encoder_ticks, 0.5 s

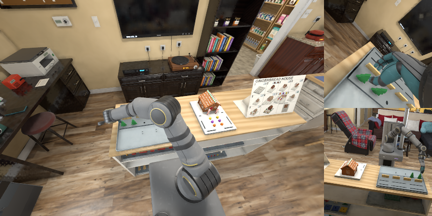R joints -24 43 32 89 -76 48 95, 484 350 944, 4 0 -100, 100 0 4, 29, tips 12 19 104, 20 60 105, 5 60 105. Torso joints 586. Base. Camera 16 146 1555, 64 -11 -76, -17 -98 0
1779,2541,2413,3057,1184,2594,3134,29,12,19,104,20,60,105,5,60,105,586,0,0,2048

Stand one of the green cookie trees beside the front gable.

1749,2592,2366,3071,1113,2551,3227,18,13,24,104,20,55,105,5,54,105,586,0,0,2048
